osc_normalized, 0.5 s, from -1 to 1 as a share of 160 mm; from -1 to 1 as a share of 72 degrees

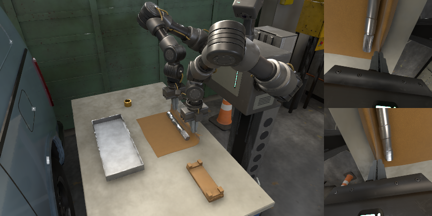R 350 -94 54, -6 0 -100, 100 -1 -6, 2. L 352 108 53, -6 0 -100, -100 2 6, 2. Base. Camera 785 787 690, -32 -77 -55, -92 39 -1

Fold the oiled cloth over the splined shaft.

[0.289, -0.003, -0.066, 0.001, 0.073, 0.001, 0.99, 0.293, -0.004, -0.066, 0.002, 0.071, 0.000, 1.00, 0.000, 0.000, 0.000]
